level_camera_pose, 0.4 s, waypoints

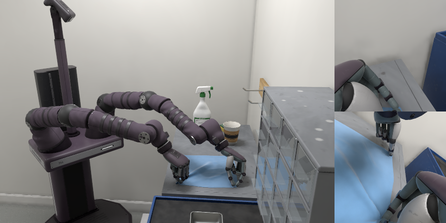R 40 710 1096, 2 100 -1, 92 -2 -39, 0, tips 15 36 140, 15 45 141, 6 36 76, -9 33 66, -22 32 59. L 269 710 1069, -7 86 -51, -99 -1 11, 0, tips 15 -34 141, 15 -49 142, 7 -36 69, -9 -34 60, -22 -33 54. Camera 726, -1 34 94, 100 2 0
R510678524502600499592498461000t500500500i500500500m500500500r500500500l500500500 L567677517493586449401499511000t500500500i500500500m500500500r500500500l500500500

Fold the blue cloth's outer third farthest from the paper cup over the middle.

R510675526502599490593494464000t501515495i503485493m500500493r500502495l500501496 L567675519493583444400498509000t501482494i503518492m500498496r500498498l499498497
